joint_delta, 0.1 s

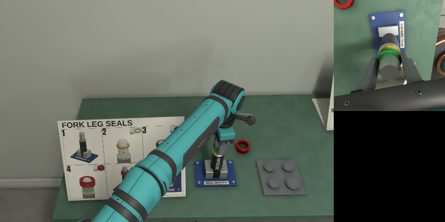R joints -43 4 91 0 85 -134, 529 437 178, 0 -1 -100, -5 -100 1, 40. Base. Camera 245 -181 1041, 12 68 -72, 98 -19 -2

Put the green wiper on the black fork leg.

R501500512503485364490 B500500500
